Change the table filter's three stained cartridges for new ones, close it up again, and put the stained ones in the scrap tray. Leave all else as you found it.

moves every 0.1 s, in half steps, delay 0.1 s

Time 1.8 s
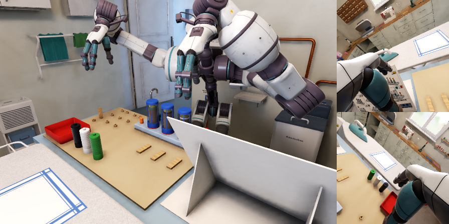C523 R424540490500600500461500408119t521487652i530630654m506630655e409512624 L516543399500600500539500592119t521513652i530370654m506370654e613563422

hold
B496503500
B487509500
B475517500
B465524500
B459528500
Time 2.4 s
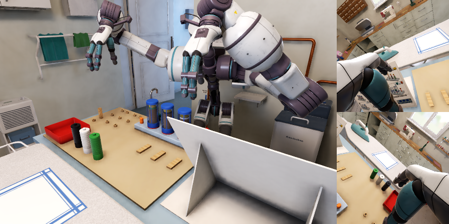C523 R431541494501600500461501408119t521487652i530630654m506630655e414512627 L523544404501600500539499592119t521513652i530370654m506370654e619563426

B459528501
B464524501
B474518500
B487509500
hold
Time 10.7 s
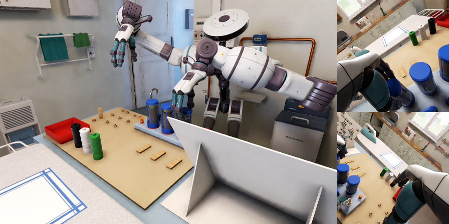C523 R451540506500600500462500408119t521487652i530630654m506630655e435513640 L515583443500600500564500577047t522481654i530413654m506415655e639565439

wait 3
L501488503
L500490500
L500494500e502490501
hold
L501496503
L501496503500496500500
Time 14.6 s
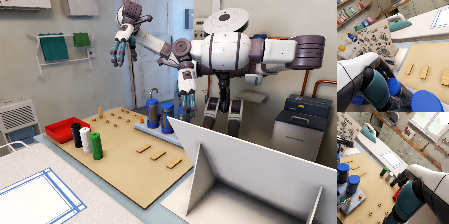C523 R451540507500600500462500408119t521487652i530630654m506630655e435512641 L516583443500600500482500598047t521481653i530413654m505415655e624528444

L500494500500492500500e491486505
L500494500500484500500e485474509
L500494500500476500500e479462515
L502494501500470500500e473454519
L500494500501466498500e467452521
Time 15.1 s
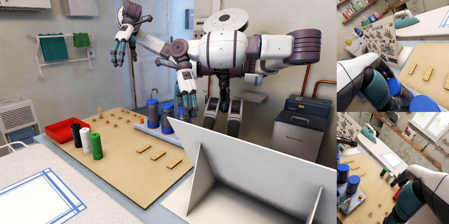C523 R451540507500600500462500408119t521487652i530630654m506630655e435512641 L516583443499600500469500595047t521481653i530413654m505415654e621524446

L500494500501466498500e466450525
L500494500498466499500e468452525
L500494500498466499500e468456525
L501494498500472500500e474464521
L501494498500480500500e482474516
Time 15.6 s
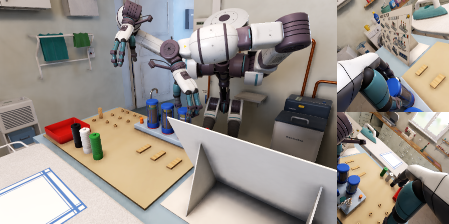C523 R451540507500600500462500408119t521487652i530630654m506630655e435512641 L516583443500600500441500581047t521481653i530413654m505415654e613512452

L501494498500488500500e489486511
hold
hold
hold
Lt504471494i500518495m501509497
Lt501490499i500506499m500503499
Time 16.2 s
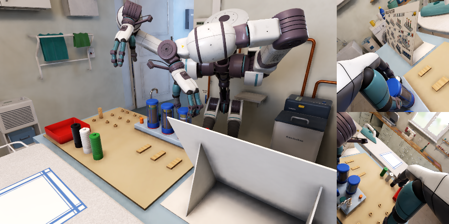C523 R451540507500600500462500408119t521487652i530630654m506630655e435512640 L516583443500600500435500576047t521482653i530413654m505415655e610509454

Lt500501500i500499500m500499500
hold
Li500499500m500499500
Lt500499500i500499500m500499500
Lt500501500i500497500m500497500
Lt500503500i500493500m500491500
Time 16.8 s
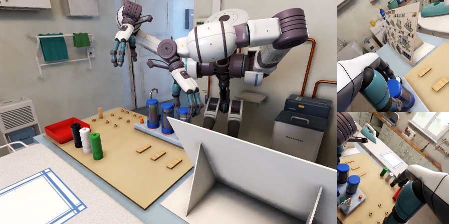C523 R451540507500600500462500408119t521487652i530630654m506630655e435512640 L516582442500600500435500576052t521484654i530411655m505413655e610508454

Lt501505499i500490500m501487499
Li500491500
Lt501500500m501494500
Lt500497500
L500498500500502500500
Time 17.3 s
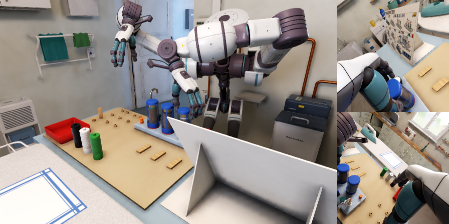C523 R451540507500600500462500408119t521487652i530630654m506630655e435512640 L516582442500600500435500576068t522488653i530400655m506399654e610508454

L499492502500506500500
L497486501500512500500t500499500
L497484503500522500500
L497486503500534500500
L500492500500548500500t500499500e544492495
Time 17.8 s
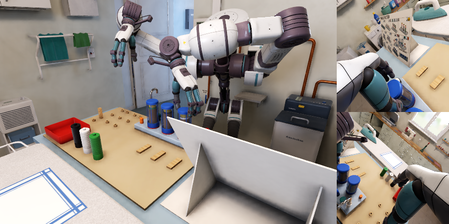C523 R451540507500600500462500408119t521487652i530630654m506630655e435512640 L516579443500600500446500584066t522486653i530399655m506399655e612507454

L503498499500560500500e559498490
L502500501501574503500e577508487
L500502500501586503500e591528480
L500500500501590503500e598564468
L502500501501590503500
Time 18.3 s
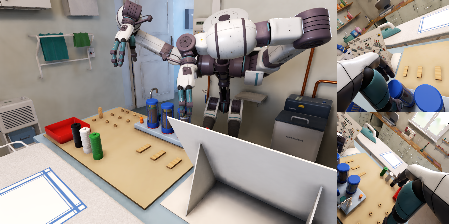C523 R451540507500600500462500408119t521487652i530630654m506630655e435513641 L515578443501600500511500599066t522485653i530399655m506399655e629509451

L503504499501590503500
L501500498501590503500e586554486
L503500499501586503500e569552490
L501498498503582503500e553552492
L501502498504578502500e539554490
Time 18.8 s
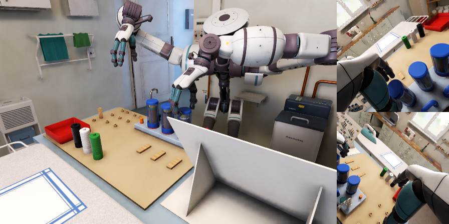C523 R451540507500600500462500408119t521487652i530630654m506630655e435512641 L516578443501600499581500559066t522485653i530399655m506399655e650524446

L499502497504576502500e520554489
L499500497504576502500e507554488
L501502498504576502500e489560485
L498498499504576502500e476556485
L498504499503580499500e452556484
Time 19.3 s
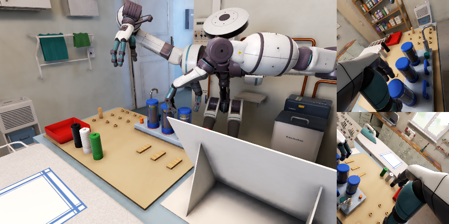C523 R451540507500600500462500408119t521487652i530630654m506630655e435512641 L516578443500600499600500490066t522485653i530399655m506399655e654538443

L499502497503584499500e435550485
L498500499503588499500e422540489
L497504501503590499500e410530492
L497504503502590496500e399518497
L497502503502590496500e399496503
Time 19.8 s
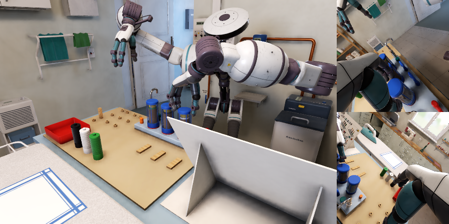C523 R451540507500600500461500408119t521487652i530630654m506630655e435512641 L516579442499600499561501421066t522485653i530399655m506399655e637550440

L498500504502582496500e408486507
L499498502500572496500e420490510
L501506503500558496500e435498510
L499516502499544497500e454502507
L499520502499530497500e470498505
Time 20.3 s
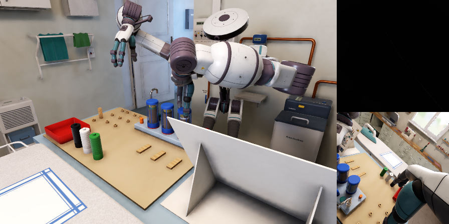C523 R451540507500600500461500408119t521487652i530630654m506630655e435512641 L516579443499600500499500400066t522485653i530399655m506399655e616550441

L501522503500518496500e483496504
L499508502499510497500e494490504
L502504501
hold
hold
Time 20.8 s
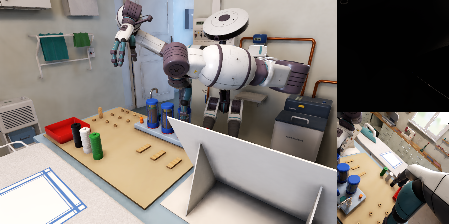C523 R451540507500600500462500408119t521487652i530630654m506630655e435512640 L516583443500600500486500401066t522485653i530399655m506399655e612549442

Lt500499500i500501500m500501500
Lt500495500i500505500m500505500
hold
Lt500495500i500505500m500505500
Lt500496500i500505500m500505500
Li500505500m500505500
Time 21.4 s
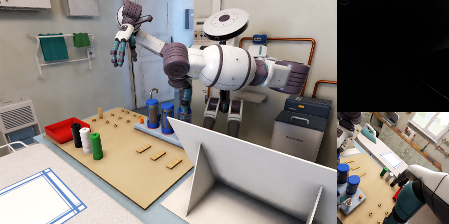C523 R451540507500600500462500408119t521487652i530630654m506630655e435512641 L516583443500600500486500401055t522480653i530405655m506405655e612549442

Lt499497500i500501500m500505500
Lt500499500i500502500m500501500
Lt501487498i500509498m500504498
Lt502476496i500516497m500507498
Lt502471494i499519496m500509497
L500498500500494500500i499519496
L498498499500486500500t502471493i499521495m501511497
L498498499500476500500
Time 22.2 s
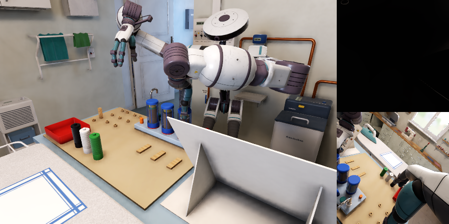C523 R451540507500600500462500408119t521487652i530630654m506630655e435512640 L516583443501600500488500401048t522476653i530408654m505408654e612549442

L498496499502468501500
L498496499501460503500e542498494
L498496499499450502500e552494494
L498496499499446502500e559496494
L498496499501446503500e561496495
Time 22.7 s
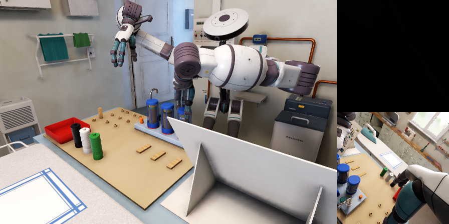C523 R451540507500600500462500408119t521487652i530630654m506630655e435512641 L516583443501600500521499402048t522476653i530407654m506408654e622549441

L498496499501446503500e560494497
L499496497501446503500e561492500
L497496497501444503500e560488502
L497498497500442500500e555484504
L497498497498442499500e550478506
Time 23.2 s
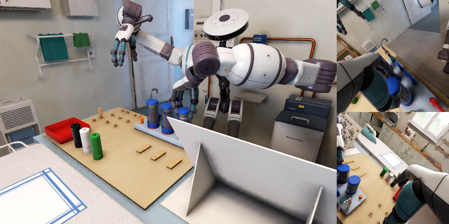C523 R451540507500600500462500408119t521487652i530630654m506630655e435513640 L516583443500600501565501424048t521476653i531408654m508408655e637548440

L497496497500444500500e549470508
L497498497499444502500
L497498497499444502500
L499498497499446502500
L499498497499446502500e533456514
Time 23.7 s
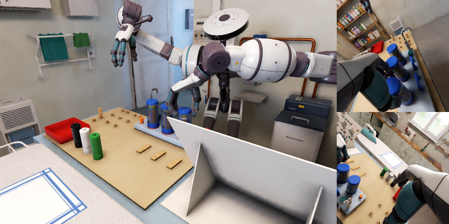C523 R451540507500600500462500408119t521487652i530630654m506630655e435512641 L516583443501600500594499467047t523476653i530408654m506409654e650541442

L499496497499452502500e522454514
L499496497499460502500e519462512
L499496497499470502500e511470509
L499494497499478502500
L497496497499486502500
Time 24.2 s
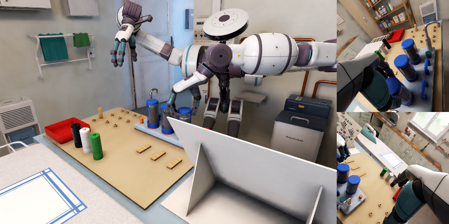C523 R451540507500600500462500408119t521487652i530630654m506630655e435512641 L516583443500600501600499507047t523477653i530408654m506410654e655531445

hold
hold
L499494497497492501500
L499494497497484501500
L499494497500474500500
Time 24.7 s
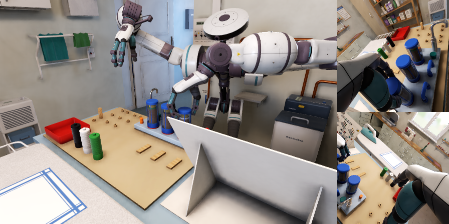C523 R451540507500600500462500408119t521487652i530630654m506630655e435512641 L516583443500600500599500515047t523477653i530408654m506410654e656529446

L499494497500466500500e496466509
L499494497499456502500e492456514
L499494497497450501500
L499494497498446499500
L499494497498444499500e472478504
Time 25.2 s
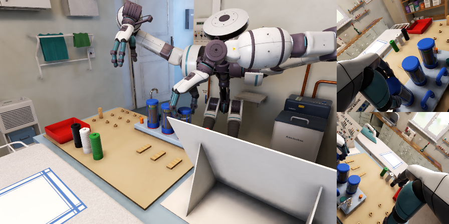C523 R451540507500600500462500408119t521487652i530630654m506630655e435512640 L516583443500600501588500548047t523477653i530408654m506410654e654520448

L501494498497446501500e468494498
L501494498497446501500
L499494497498444499500t500470493i499520496m500508498
L499494497498444499500
L499496497498446499500
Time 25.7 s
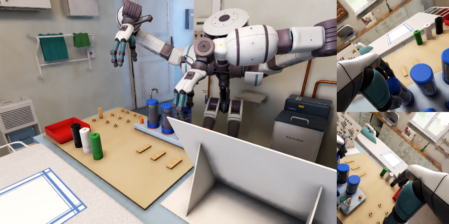C523 R451540507500600500461500408119t521487652i530630654m506630655e435512640 L516582443499600501552500585047t523477653i530409654m506410654e645516448

L501496498499446497500e442502497
L502496496499446497500e441506497
L500496496499446497500e440494503
L499496497499452497500e445486507
L501496498499460497500e456488507
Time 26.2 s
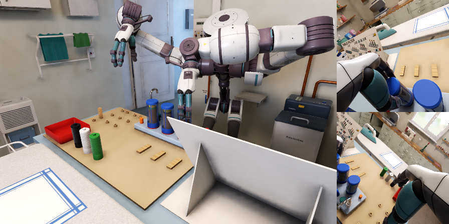C523 R451540507500600500461500408119t521487652i530630654m506630655e435512641 L516582443499600501504500600047t520478653i530410655m506411654e630514449

L501496498499470497500t504469493i499518496e466490508
L501496498499480497500
L501496498498490499500
hold
hold
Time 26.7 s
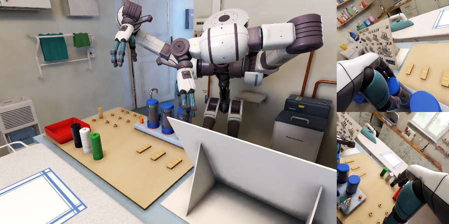C523 R451540507500600500462500408119t521487652i530630654m506630655e435512640 L515582443500600500479500598047t520478653i530410655m505410654e622513450

L502496496501494498500t505469493
L502496496501488498500
L501496498500482500500
L501496498500476500500
L499496497500470500500t505468492
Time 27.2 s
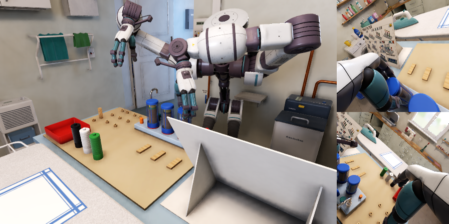C523 R451540507500600500462500408119t521487652i530630654m506630655e435512641 L516582443500600500471500596047t520478653i530410655m505410654e620513450

L501496498501466498500e466494508
L501496498501468498500e468490508
L501496498501472498500e472480514
L501496498500478500500e480474517
L501496498500486500500t504476495i499514497m500506499e485476515
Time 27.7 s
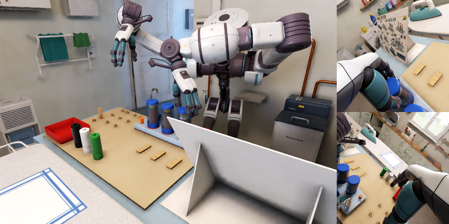C523 R451540507500600500461500408119t521487652i530630654m506630655e435512641 L516582443500600500445500584047t520477653i530409655m505410654e613511452

L501496498501492498500t501492499i500505499m500502499
Lt500501500i500499500m500499500
L501496498500500500500
Li500499500m500499500
Lt500499500i500499500m500499500
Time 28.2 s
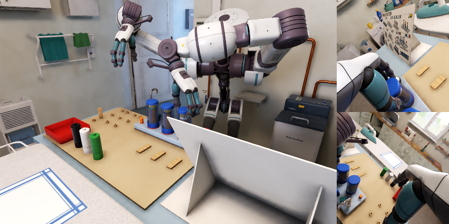C523 R451540507500600500462500408119t521487652i530630654m506630655e435512641 L516582443500600500439500579052t520481653i530408655m505409654e611508454

Lt500501500i500497500m500497500
Lt501504500i500494500m500493500
Lt501506500i500492500m500492500
Lt501504500m501494500
Lt501501500i499497500
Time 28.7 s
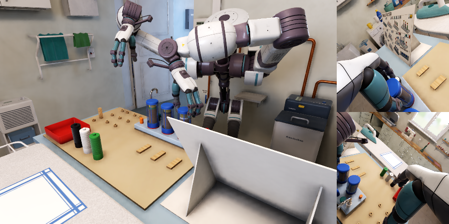C523 R451540507500600500462500408119t521487652i530630654m506630655e435512641 L516582443500600500439500580062t521484654i531402655m505402655e611508454

Lt500499500
L499502502500502500500
L502504501500514500500t500499500
L502504501500528500500
L502502501500544500500e540498493
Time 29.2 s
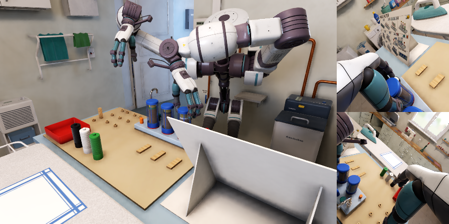C523 R451540507500600500462500408119t521487652i530630654m506630655e435512641 L516582443500600500446500584065t521485654i530399655m506400655e612508454

L501500498500560500500e556498491
L500500500500572500500e572504489
L502500501501580503500e586514486
L502498501501584503500e594524483
L501498498501584503500e594532483
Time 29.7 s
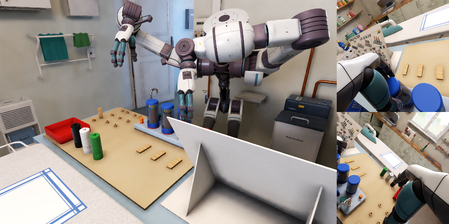C523 R451540507500600500462500408119t521487652i530630654m506630655e435513641 L516582443501600500506500600065t521485654i530399655m506400655e627509451

L501500498501584503500e591540484
L503500499501586503500e588548487
L502500501501586503500e578550490
L500502500503584503500e563554490
L501498498503580503500e548552490
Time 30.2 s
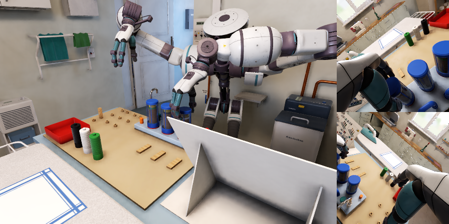C523 R451540507500600500462500408119t521487652i530630654m506630655e435513641 L516582443501600499576500565065t521485654i530399655m506400655e649519448

L501500498503574503500e533554488
L501500498503560503500e515548489
L501502498502544501500e506536492
L498502499502526501500
hold
